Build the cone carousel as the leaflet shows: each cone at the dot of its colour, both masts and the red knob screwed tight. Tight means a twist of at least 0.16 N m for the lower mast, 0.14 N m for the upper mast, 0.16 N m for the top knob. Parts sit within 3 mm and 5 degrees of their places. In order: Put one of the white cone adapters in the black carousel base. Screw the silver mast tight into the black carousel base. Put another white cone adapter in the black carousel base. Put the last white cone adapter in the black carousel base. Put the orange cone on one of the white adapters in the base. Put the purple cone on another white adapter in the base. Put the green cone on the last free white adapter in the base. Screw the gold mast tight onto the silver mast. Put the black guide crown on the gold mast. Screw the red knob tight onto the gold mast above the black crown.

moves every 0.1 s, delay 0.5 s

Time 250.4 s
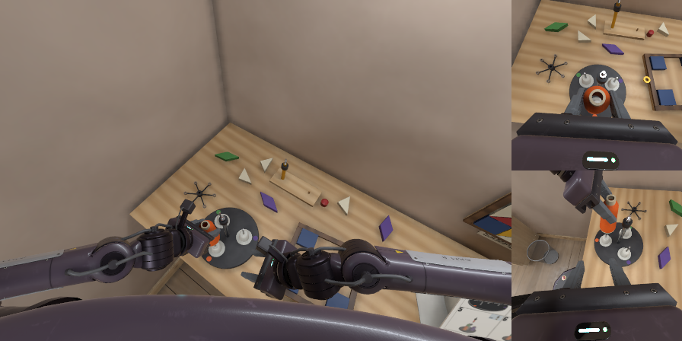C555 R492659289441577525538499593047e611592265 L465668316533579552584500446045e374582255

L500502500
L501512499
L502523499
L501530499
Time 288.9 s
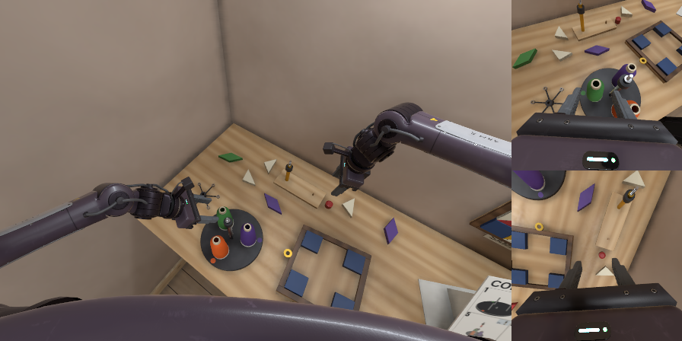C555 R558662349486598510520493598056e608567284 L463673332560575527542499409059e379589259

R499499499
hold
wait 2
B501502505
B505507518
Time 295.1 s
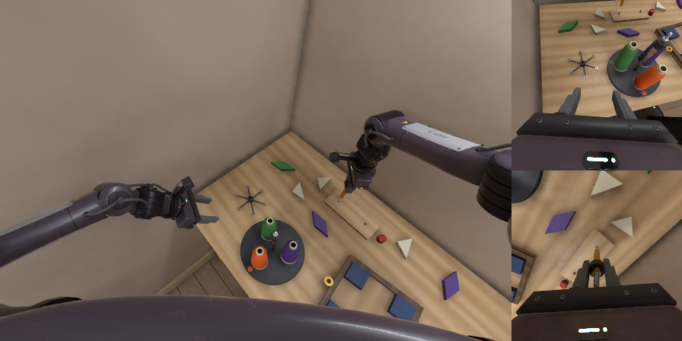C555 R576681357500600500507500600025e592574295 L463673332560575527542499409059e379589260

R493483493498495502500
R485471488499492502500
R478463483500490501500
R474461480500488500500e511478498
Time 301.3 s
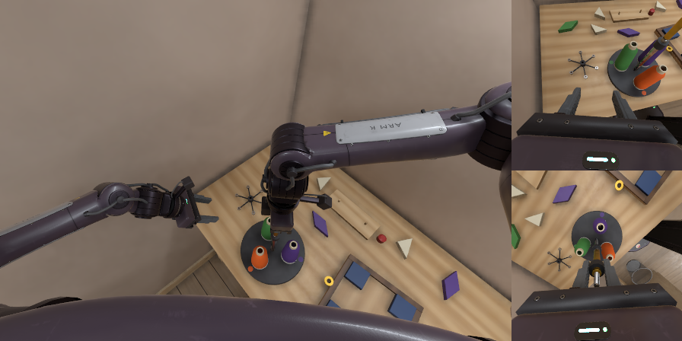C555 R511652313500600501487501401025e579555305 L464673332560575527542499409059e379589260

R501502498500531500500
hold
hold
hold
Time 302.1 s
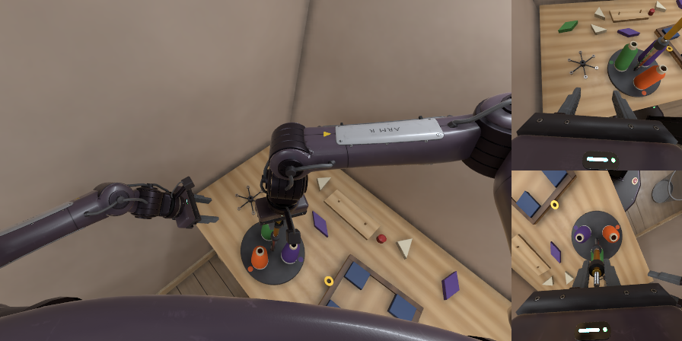C555 R512652312501600500404501473025e580559304 L464673332560575527542499409059e379589260

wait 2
R502499499500489500500
R502499499500468500500
R501500499500453500500e497489502
R500500499500449500500
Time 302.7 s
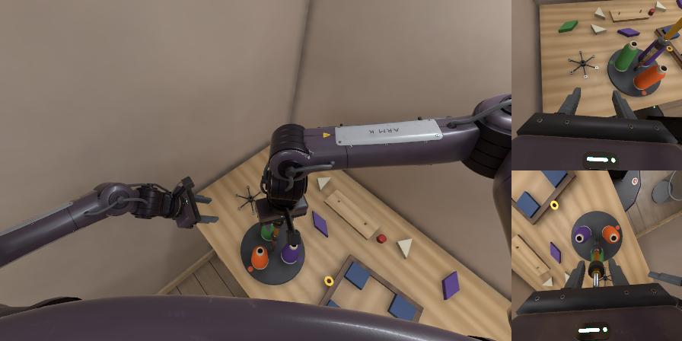C555 R512653312501600500404501473044e580559304 L464673332560575527542499409059e379589260

R501499499500449500500e494486502
R501499498500448500500
R501499499500448500500
R501499499500449500500e492486502
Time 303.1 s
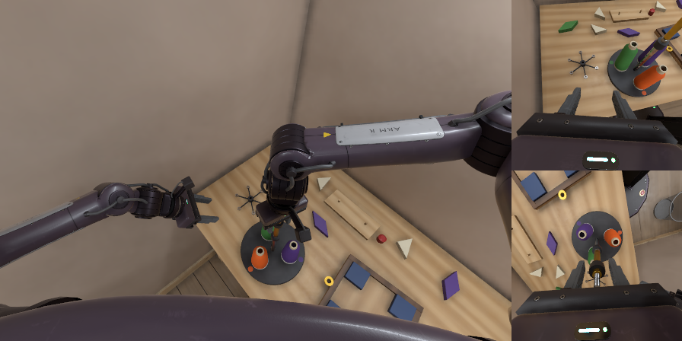C555 R512653312501600500417501444044e580558304 L464673332560575527542499409059e379589260

R501499499500449500500
R501500499500449500500
R501500499500448500500
R501499499500448500500e492485500
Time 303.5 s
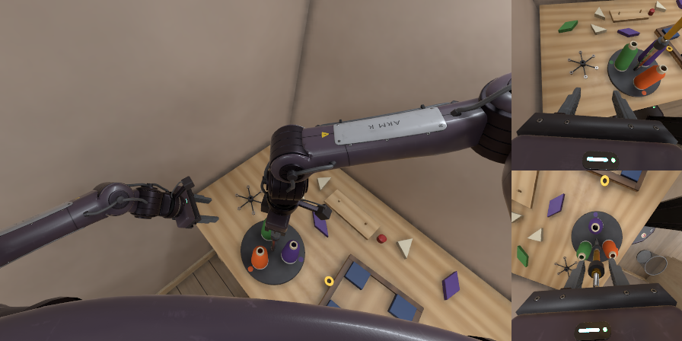C555 R512653312501600501471501404044e578552305 L464673332560575527542499409059e379589260

R501499499500449500500
R501499499500449500500
R501499499500449500500e490483500
R501500499500448500500
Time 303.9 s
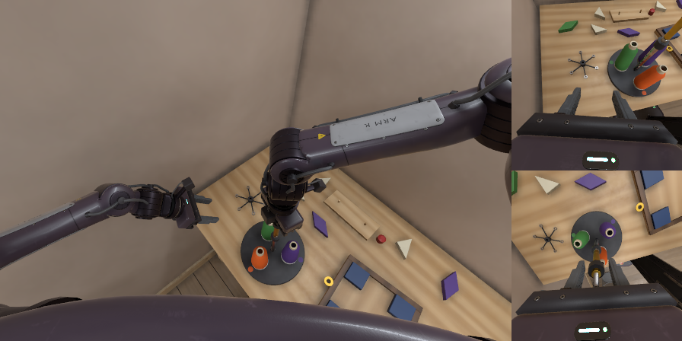C555 R512654312500600501555500417044e575547306 L464674332560575527542499409059e380589260

R501499499500448500500
R501500499500449500500
R501500499500449500500e488486499
R501499498500448500500
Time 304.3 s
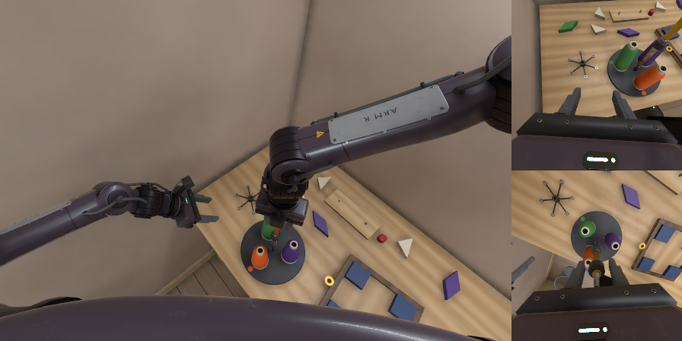C555 R511652312500600500598500480044e572539306 L464672332560575527542499409059e379589260

R501499498500449500500e496494499
R501500499500449500500e501501500
R501500499499449500500e501500500
R501499499499449500500e502502501
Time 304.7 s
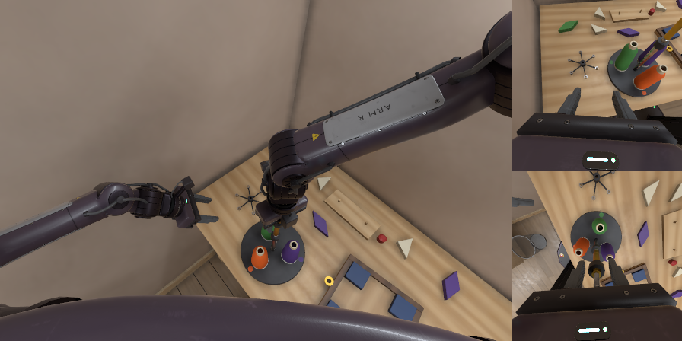C555 R511653312500600500583500556044e567533305 L464673332560575527542499409059e379589260

R501499498500460500500
R501500498500481500500e501503501
hold
R501499499
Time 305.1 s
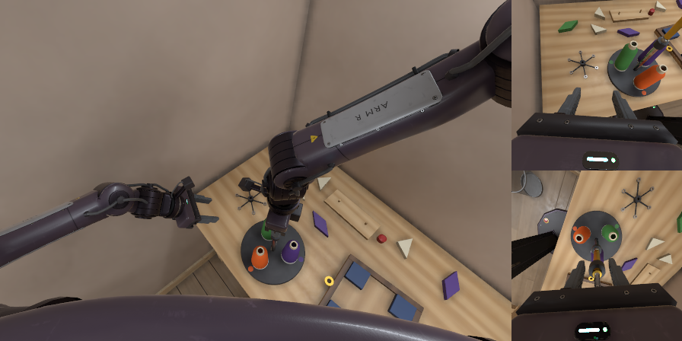C555 R512653312500600500519500598044e564530305 L464673332560575527542499409059e379589260

R501499500500500500460
R501499499500500501460
R501500499501500501460
R501500499501500500500
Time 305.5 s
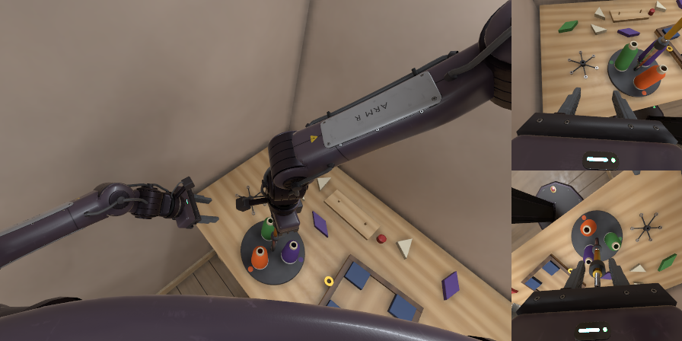C555 R512653311500600500474500596044e564531305 L464673332560575527542499409059e379589260

hold
R501499499500500500464
hold
hold
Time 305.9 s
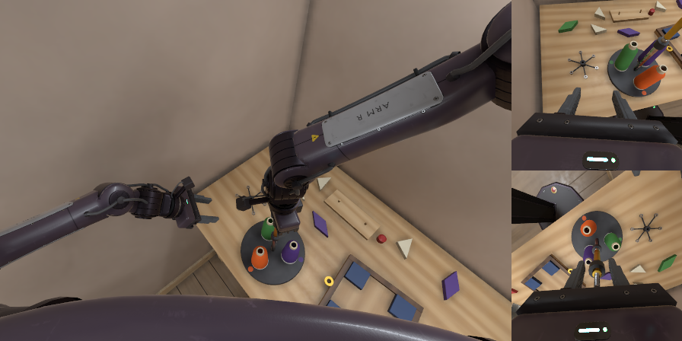C555 R512653311500600499473500596044e565531305 L464673332560575527542499409059e379589260

R501499498500512500500
R501499498500533500500
R501499499500547500500
R501499499500551500500e509515502
R501499498500551500500
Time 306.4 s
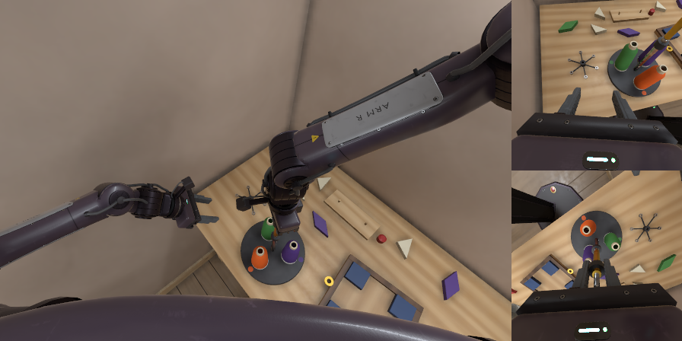C555 R512653312500600500473500596025e565531305 L464673332560575527542499409059e379589260

R501499498500552500500
R501499498500552500500e508514500
R501499499500552500500
R501499499500551500500
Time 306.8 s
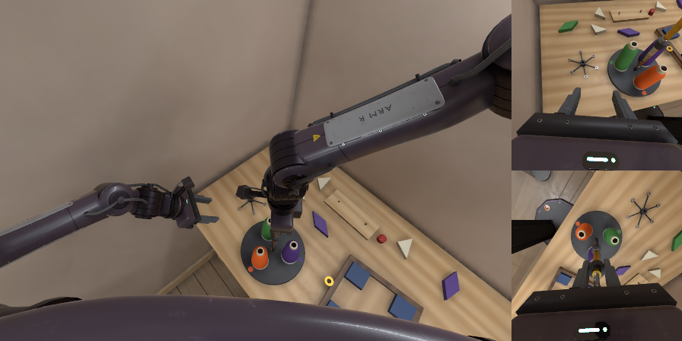C555 R512653311500600500516500599025e568535305 L464673332560575527542499409059e379589260

R501499499501551500500
R501499499501552500500e504511500
R501499499500552500500
R501499499501551500500
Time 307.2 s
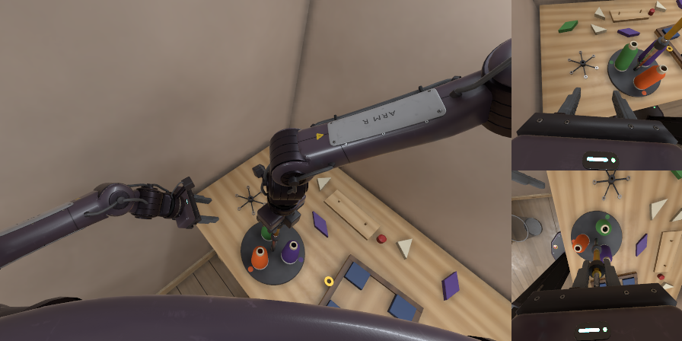C555 R511653312500600500581500559025e573541306 L464673332560575527542499409059e379589260

R501498499501552500500
R501498499500552500500
R501498499501551500500e503510499
R501498498501551500500
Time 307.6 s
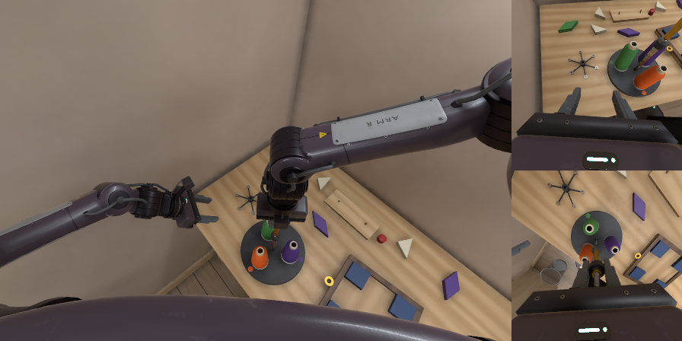C555 R511653312500600500599500484025e576547306 L464673332560575527542499409059e379589260

R501498498500552500500e499503500
R502498498500552500500e497497501
R501498498500551500500
R501498498500551500500e497498501
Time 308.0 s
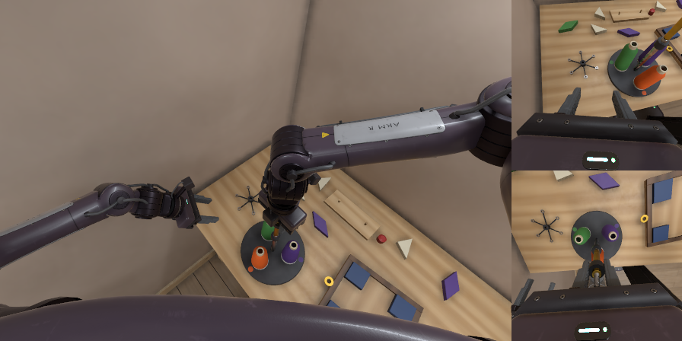C555 R511653312500600500566500425025e579554305 L464674332560575527542499409059e379589260

R502498498500551500500
R502498498500551500500
R502498498500552500500e500509499
R501498498500540499500
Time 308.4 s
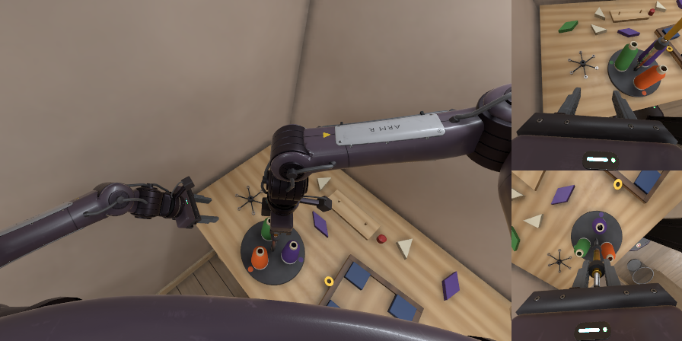C555 R512653312500600500494500400025e579555304 L464673332560575527542499409059e379589259

R501498498500519499500
hold
hold
R502498498500500500519
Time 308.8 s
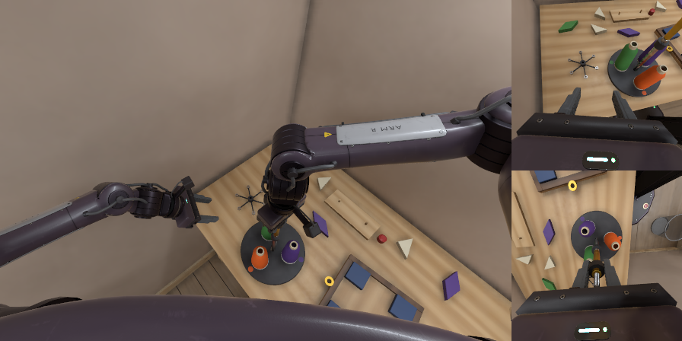C555 R512653312500600500419500441025e580557304 L464673332560575527542499409059e379589259

hold
hold
hold
hold
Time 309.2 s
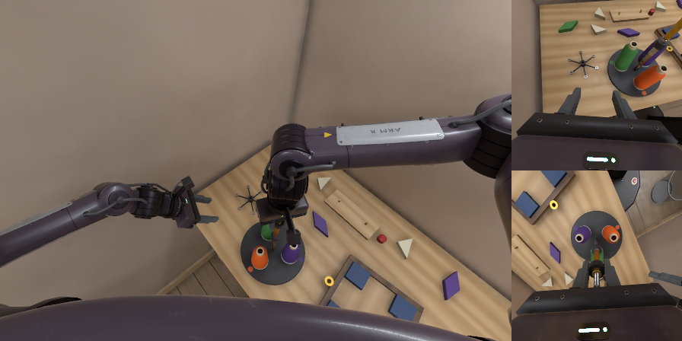C555 R512653312500600500404500474025e580559304 L464673332560575527542499409059e379589259

hold
R500500499500496500500
R500500499500478500500
R501500499500459500500
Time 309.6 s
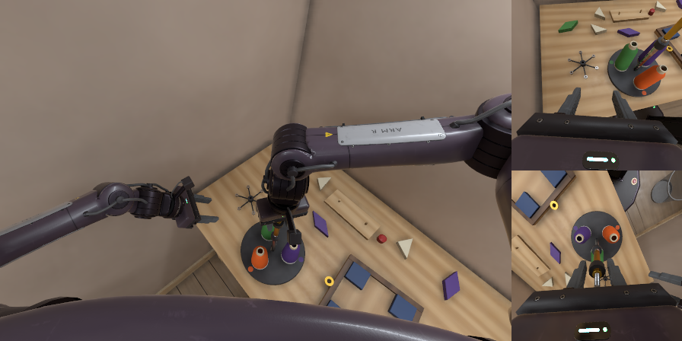C555 R512652312500600500403500474038e581558304 L464673332560575527542499409059e379589259

R501499498500450500500
R501499498500449500500e493485503
R501499499500449500500
R501499500501449500500
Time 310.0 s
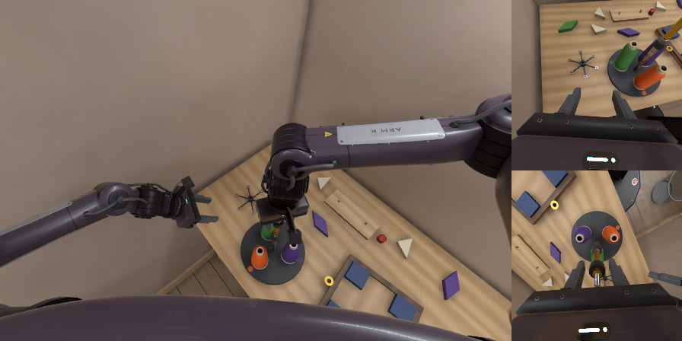C555 R512652312500600500404500471044e580558304 L464673332560575527542499409059e379589260

R501499499500448500500
R501499499500448500500e492486502
R502499499500449500500
R501500499500449500500
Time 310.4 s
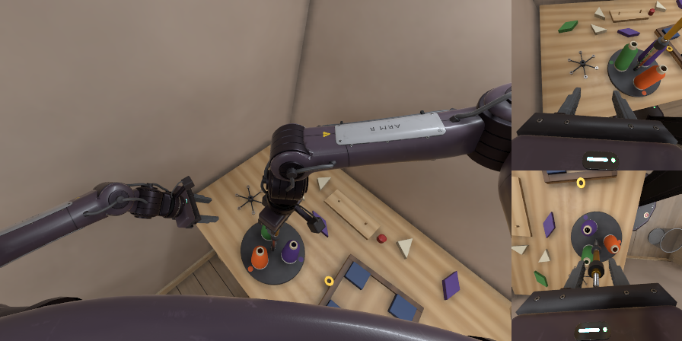C555 R512652312501600500445500417044e579554305 L464673332560575527542499409059e379589260

R501500499500449500500
R501499499500449500500e493484500
R501499499500448500500
R501499499500448500500
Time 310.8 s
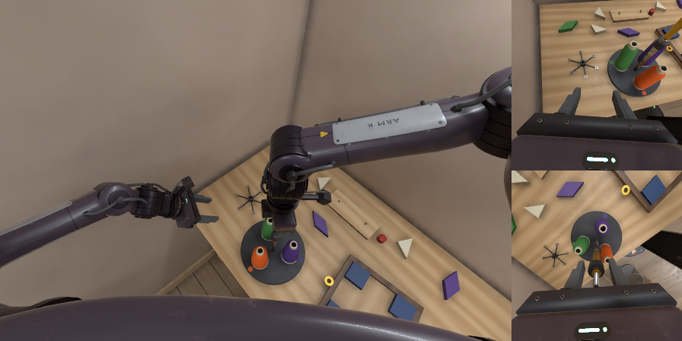C555 R512652312501600500510500401044e576548306 L464673332560575527542499409059e379589260

R501499499500448500500e491485500
R501499498500449501500
R501499498500449500500
R501500499500448500500e487485499
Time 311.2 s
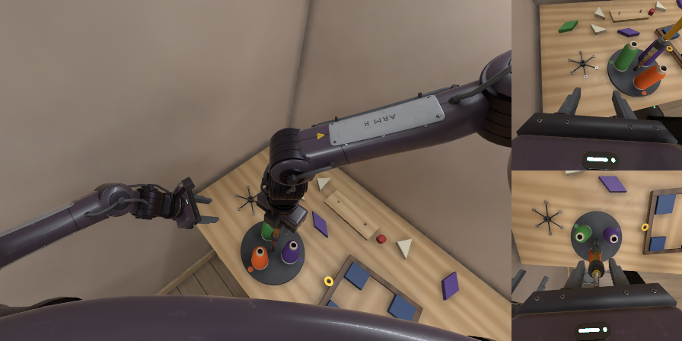C555 R511653312500600500577500436044e573543306 L464674332560575527542499409059e379590260

R501500500500449500500
R500499499500449500500
R500499498500449501500e495495499
R501499498500448500500e502501500
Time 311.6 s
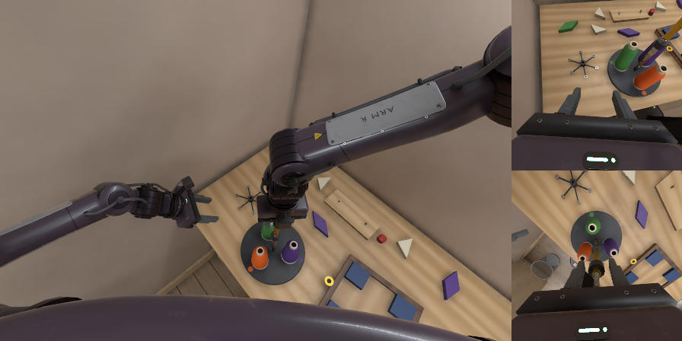C555 R511653312500600500598500519044e570536306 L464673332560575527542499409059e379589260

R502500498500448500500e500500500
R501499499500453500500e498499500
R501499499500471500500
R500500499500490500500
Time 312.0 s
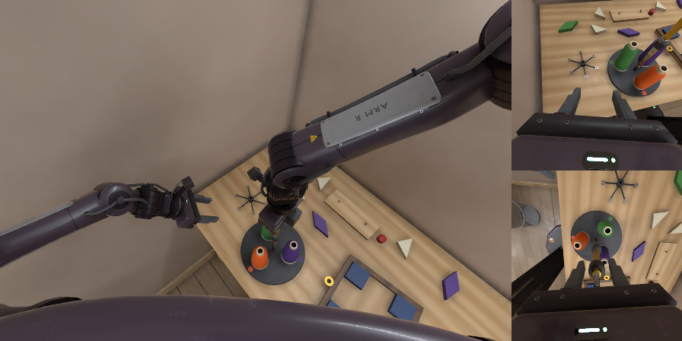C555 R511653312500600500564500577044e564530305 L464673332560575527542499409059e379589260

R501499499500498500500
R501499499500500500460
R501499499500500500460
R501500499500500500460
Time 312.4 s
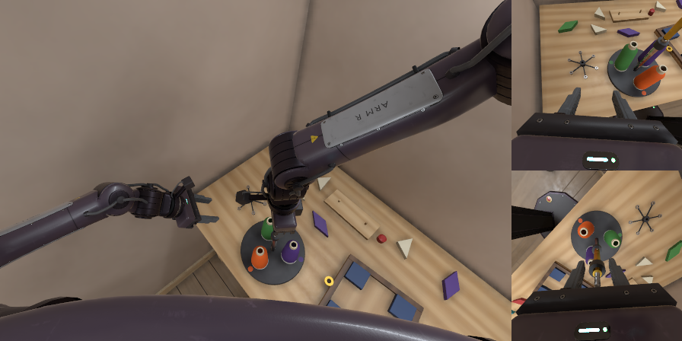C555 R512653311500600500483500598044e564529305 L464673332560575527542499409059e379589260

hold
R501500498500500500460
R501499498500500500473
R501499498500504500500
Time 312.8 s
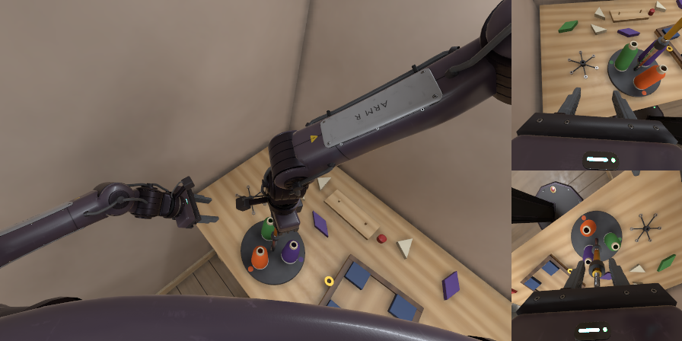C555 R512653312500600500473500596044e564529305 L464673332560575527542499409059e379589260

R501499498500522500500
R501499498500541501500
R501499498500550501500
R501499498500552500500
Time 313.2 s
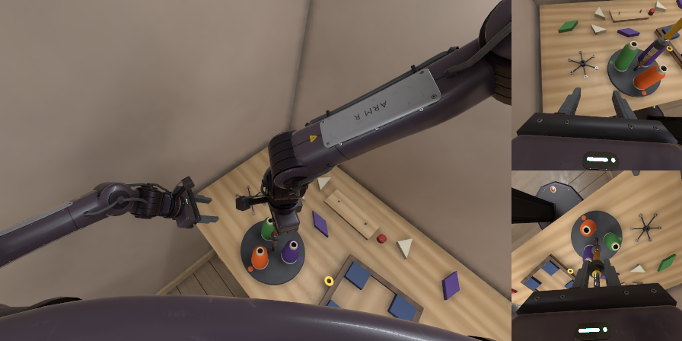C555 R512653312500600500473500596025e563529305 L464673332560575527542499409059e379589260

R501499498500552500500
R501499498500552500500
R501499498501551500500e507514501
R501499498501551500500
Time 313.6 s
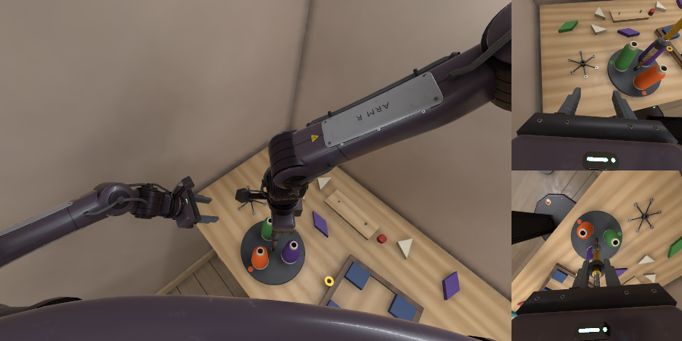C555 R512653311500600500505500600025e566532305 L464673332560575527542499409059e379589260

R501499498501551500500
R501499498501552500500e505513500
R501499499501552500500
R501499499501551500500
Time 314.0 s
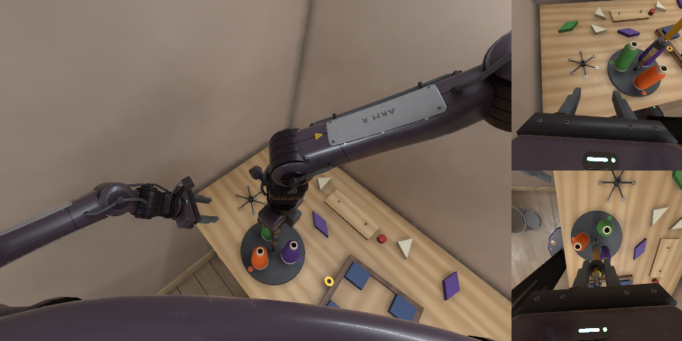C555 R511653311500600500575500566025e571539306 L464673332560575527542499409059e379589259

R501499499501551500500
R501499499501552500500e504512500
R501499498500552500500
R501498498500552500500
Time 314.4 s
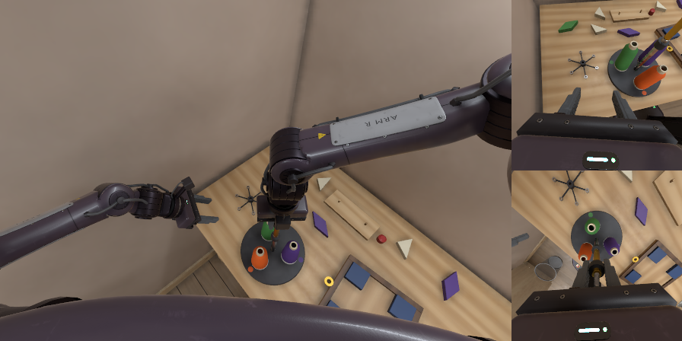C555 R511653312500600500600500494025e575546305 L464674332560575527542499409059e379589259

R501498498500551500500
R501498498500551500500e500503500
R501498498500552500500e498496501
R501498498500552499500
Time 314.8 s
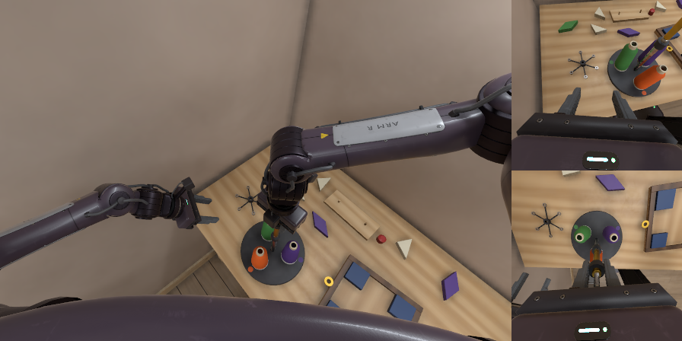C555 R511653312500600500567500425025e578552305 L464674332560575527542499409059e379589259

R501498498500552500500e497498501
R501498498500552500500e498498501
R501498498500551500500
R501498498500548500500e501508499
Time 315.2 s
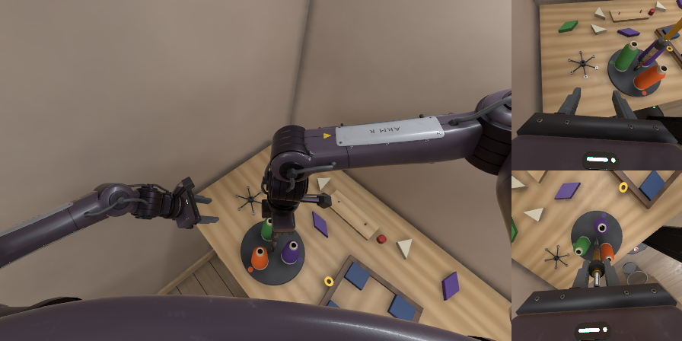C555 R512653312500600501495501400025e579556304 L464673332560575527542499409059e379589259

R501498498500530500500
hold
R501498498500502500500
hold
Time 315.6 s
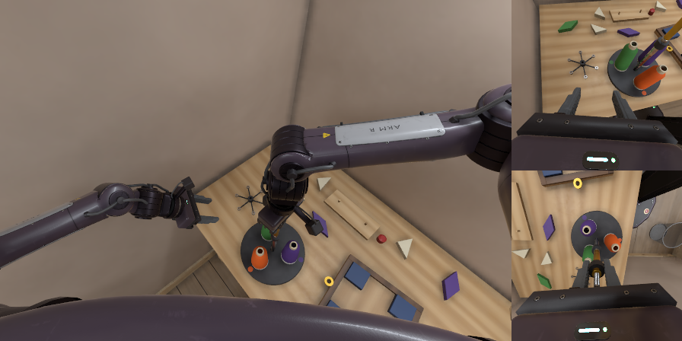C555 R512653312500600500425501434025e579556304 L464673332560575527542499409059e379589259

hold
R501498498500499500519
hold
hold
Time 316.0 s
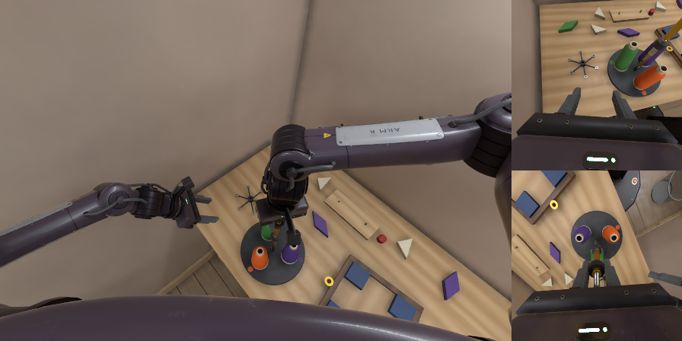C555 R512653312500600500404500473025e580558304 L464673332560575527542499409059e379589259

hold
hold
hold
R501500500500497500500
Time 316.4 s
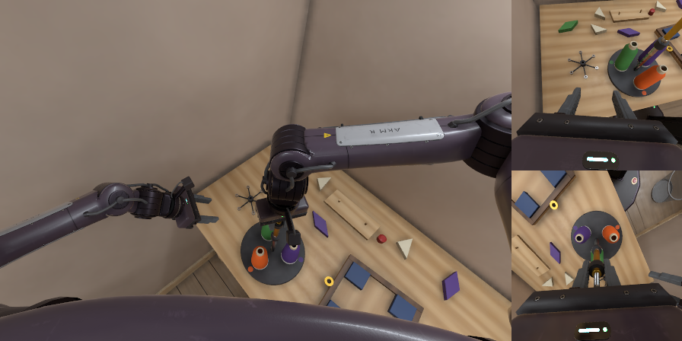C555 R512653312500600500403500474025e580558304 L464673332560575527542499409059e379589259

R501500499500479500500
R501500499500459500500
R501499499500450500500e496488502
R501499499500449500500
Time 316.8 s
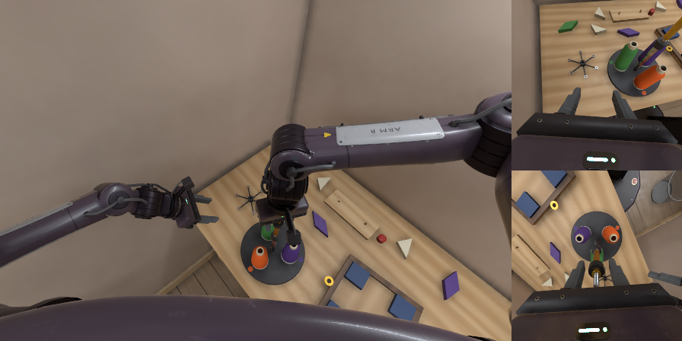C555 R512653312500600500404500473044e580558304 L464673332560575527542499409059e379589260

R501499498500449500500
R501500499500448500500e495487502
R502500499500448500500
R501499499500449500500
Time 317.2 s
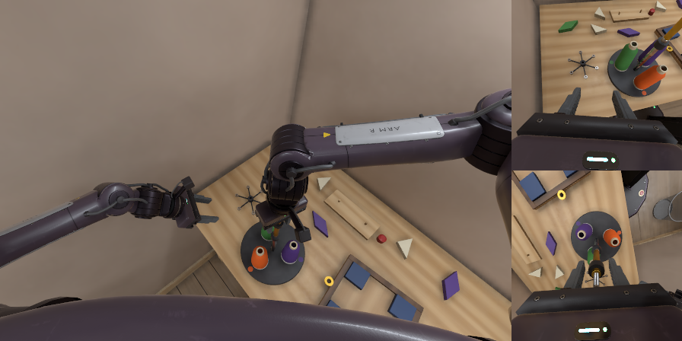C555 R512653312500600500417500444044e579557304 L464673332560575527542499409059e379589260

R500498499501449500500e491484502
R501499499501448500500
R502500499500448500500
R502500498500449500500
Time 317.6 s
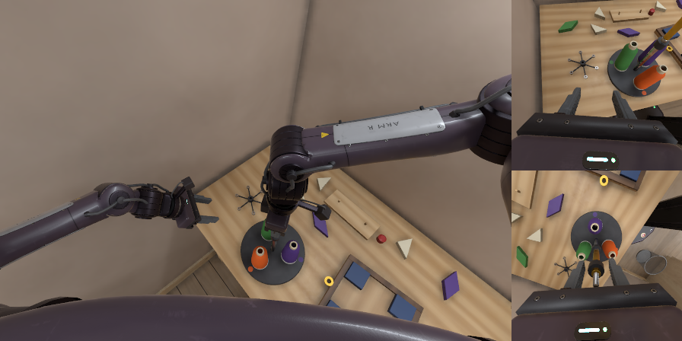C555 R512653312500600500481500402044e577551305 L464673332560575527542499409059e379589260

R501499498500449500500e489486500
R501499499500449500500
R501498499500449500500
R501498499500448500500e489484499
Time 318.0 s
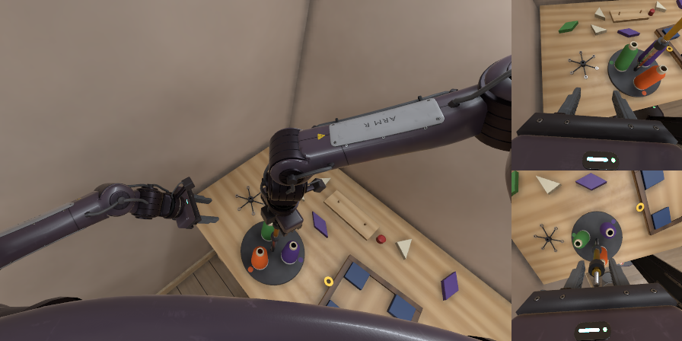C555 R511654312500600501556501417044e574546306 L464674332560575527542499409059e380590260

R501499499500448500500
R501500499500449500500
R501500498500449500500e486486498
R501499499500449500500e493493499
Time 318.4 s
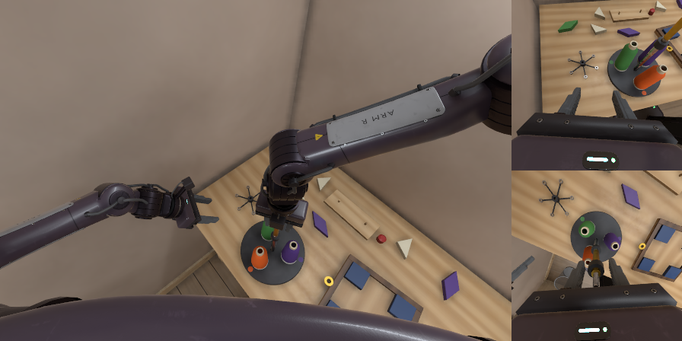C555 R511653312500600501598500480044e571539306 L464673332560575527542499409059e379589260

R501499499500448500500e498499500
R501500498500448500500e501503501
R501500498500449500500
R501499499500452500500e499500500
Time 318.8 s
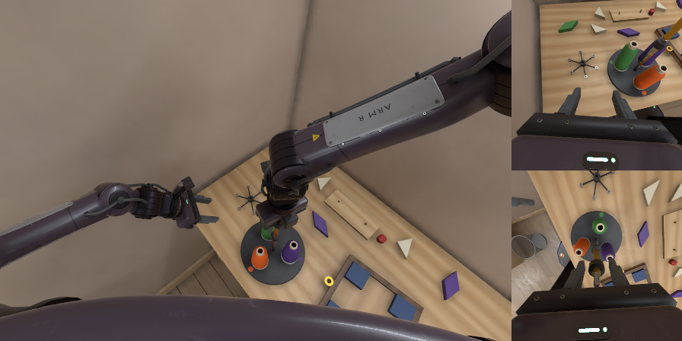C555 R511653312500600500583500556044e566532305 L464673332560575527542499409059e379589260

R501499499500470500500
hold
R501499499
R501499499500500500460
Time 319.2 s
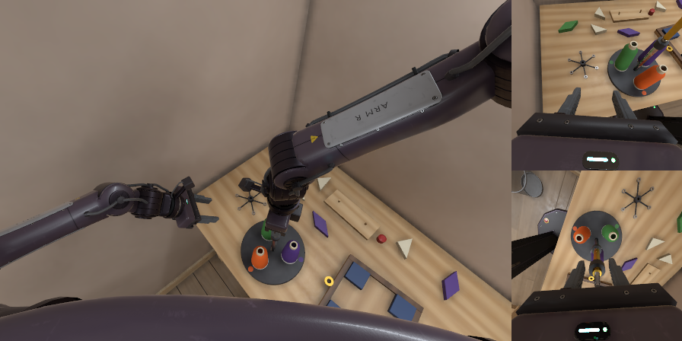C555 R512653311500600500529500596044e565530305 L464673332560575527542499409059e380589260

R501499499500500500460
R501500499500500500460
R500500499500500500461
hold
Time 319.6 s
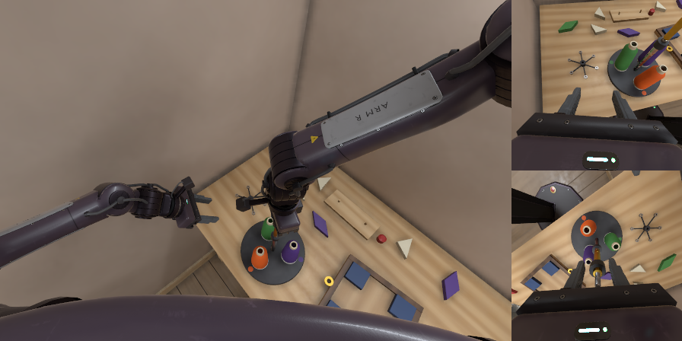C555 R512653311500600500474500596044e564530305 L464673332560575527542499409059e379589260

hold
R501500498500504500500
R501500498500521501500
R501500498500540501500
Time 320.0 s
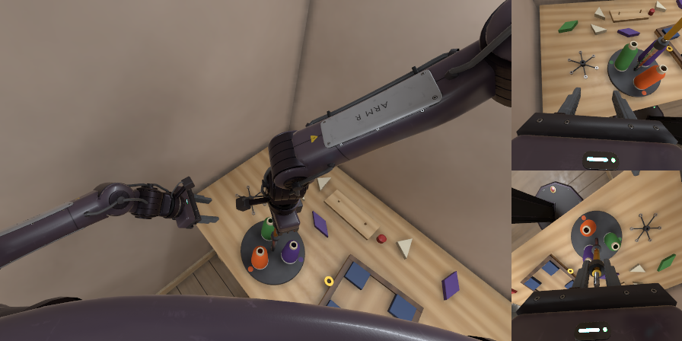C555 R512653312500600500473500596026e564530305 L464673332560575527542499409059e379589260

R501500498500549500500
R501500499500550500500
R501500499500550501500
R501500498500550501500
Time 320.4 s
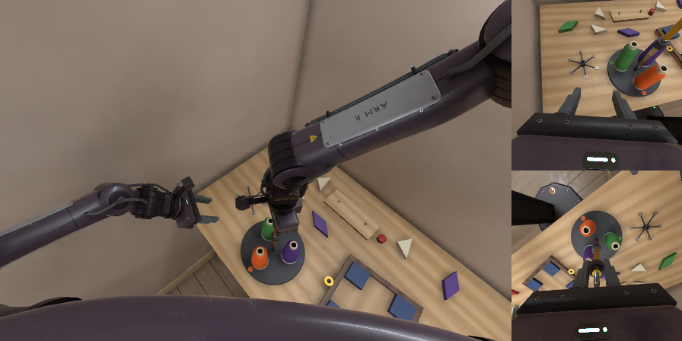C555 R512653311500600500480500598025e564530305 L464673332560575527542499409059e379589260

R501500498500550500500e506514501
R501500499500550500500
R501500499501550500500
R501500499501550500500
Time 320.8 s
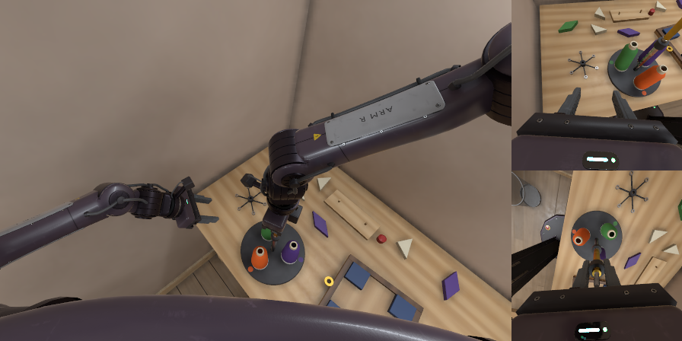C555 R511653311500600500550500587025e569536305 L464673332560575527542499409059e379589260

R501500499501550500500e506512499
R501500499501550500500
R501500499501550500500
R501500499501550500500
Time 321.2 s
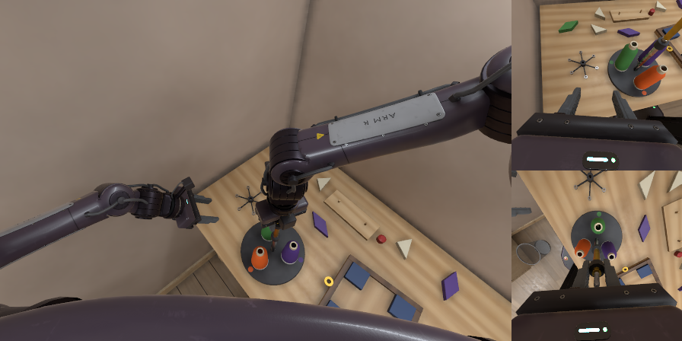C555 R511653312500600500593500537025e573543306 L464674332560575527542499409059e379589260

R501500499501550500500e502511500
R501500499500550500500
R501500499500550500500
R501500498501550500500e502509499
